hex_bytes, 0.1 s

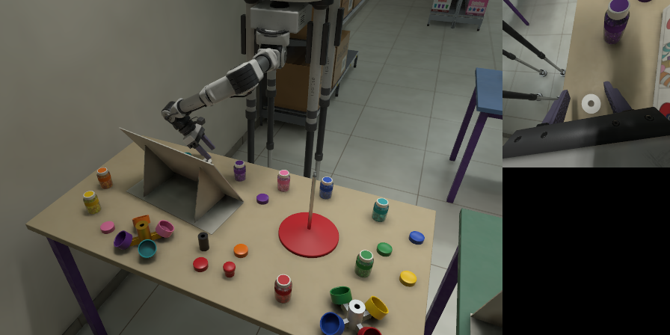R -185 867 1294, 61 79 -9, -15 0 -99, 64. Base. Camera 926, -1 59 81, 100 2 0

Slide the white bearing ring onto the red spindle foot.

7CD8017B88008008006BC800800800
